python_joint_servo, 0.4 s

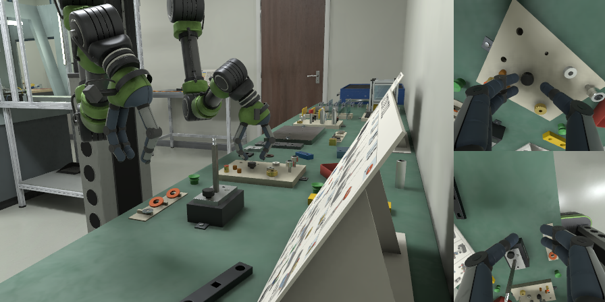R joints 33 16 116 21 -97 156, 504 -452 162, 0 0 -100, -100 -1 0, 35, tips 0 -26 145, 12 26 147, -12 26 147. L joints -35 10 106 -35 -99 -113, 493 -2 60, 3 -11 -99, 75 66 -5, 34, tips 0 26 146, 12 -25 146, -12 -25 146. Torso joints 648. Base. Camera 1011 -900 313, -55 81 -23, 83 56 -3
right.servo_j([0.581, 0.286, 2.033, 0.367, -1.696, 2.718])
right.gripper.move(0.035)
right.move_thumb(0.000, -0.026, 0.145)
right.move_index(0.012, 0.026, 0.147)
right.move_middle(-0.012, 0.026, 0.147)
left.servo_j([-0.604, 0.176, 1.857, -0.606, -1.720, -1.969])
left.gripper.move(0.034)
left.move_thumb(0.000, 0.026, 0.146)
left.move_index(0.012, -0.025, 0.146)
left.move_middle(-0.012, -0.025, 0.146)
torso.move(0.648)
base.move(0.000, 0.000, 0.000)

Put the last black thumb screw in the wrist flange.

right.move_index(0.012, 0.025, 0.147)
left.servo_j([-0.608, 0.166, 1.834, -0.602, -1.692, -1.954])
left.move_thumb(0.000, 0.027, 0.146)
